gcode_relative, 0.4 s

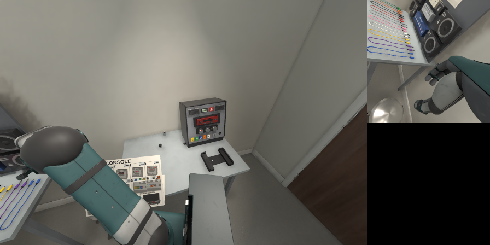R 645 -209 241, 6 1 -100, 92 -39 5, 47, tips 15 16 124, 21 78 125, 4 78 125. Base. Head -84 36. Camera -52 86 808, 8 -81 -58, -100 -10 0

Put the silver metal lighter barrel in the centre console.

G91 G1 X6.6 Y-34.2 Z-21.7 A3.3 B2.0 C-5.9 S47.2
